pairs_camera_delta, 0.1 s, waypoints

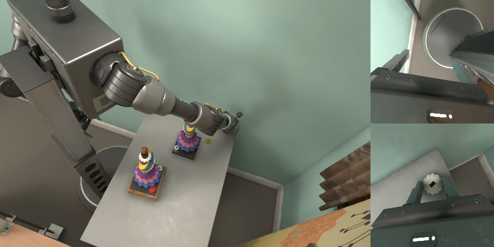R 264 26 1430, 20 12 97, 83 51 -23, 48. L -554 26 1461, 27 47 84, -31 87 -39, 110. Base. Camera 1967, 9 -53 -84

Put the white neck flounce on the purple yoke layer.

R: position x=-3 y=-37 z=-67 rotation rx=-0.4 ry=-0.4 rz=-0.5 grip=-4 | L: position x=+0 y=+0 z=-1 rotation rx=-0.1 ry=+0.3 rz=-0.2 | base forward=+0 left=+0 turn_left=+0.0
